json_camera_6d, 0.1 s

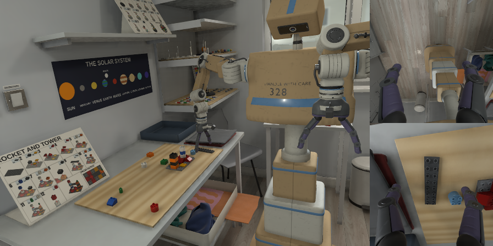R 112 137 1499, 9 96 27, -60 27 -75, 126, tips 0 -74 146, 0 74 147. L 426 70 746, 10 96 27, -88 -5 48, 126, tips 0 75 146, 0 -74 147. Base. Camera 591, -10 -96 -27
{"right": {"position": [0.112, 0.137, 1.499], "rotation": [0.794, 0.093, -0.601, -0.601, 0.270, -0.752], "gripper": 0.126, "thumb": [0.000, -0.074, 0.146], "index": [0.000, 0.074, 0.147]}, "left": {"position": [0.426, 0.070, 0.746], "rotation": [-0.473, 0.287, -0.833, -0.876, -0.045, 0.481], "gripper": 0.126, "thumb": [0.000, 0.075, 0.146], "index": [0.000, -0.074, 0.147]}, "base": [0.000, 0.000, 0.000]}

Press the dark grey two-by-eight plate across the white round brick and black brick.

{"right": {"position": [0.112, 0.137, 1.499], "rotation": [0.794, 0.093, -0.601, -0.601, 0.270, -0.752], "gripper": 0.126, "thumb": [0.000, -0.075, 0.146], "index": [0.000, 0.074, 0.147]}, "left": {"position": [0.426, 0.070, 0.746], "rotation": [-0.472, 0.288, -0.833, -0.876, -0.045, 0.481], "gripper": 0.126, "thumb": [0.000, 0.075, 0.146], "index": [0.000, -0.074, 0.147]}, "base": [0.000, 0.000, 0.000]}
